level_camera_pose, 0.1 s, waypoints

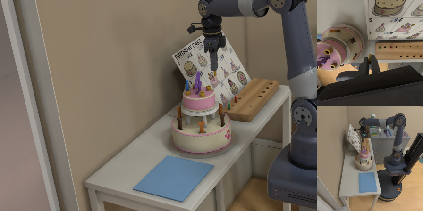R 137 667 1770, 0 100 1, 25 -1 97, 9. Base. Camera 1740, -4 41 91, 99 11 0
R534667693500600501525499597009 B500500500

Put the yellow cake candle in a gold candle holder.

R527662683500600500526500597008
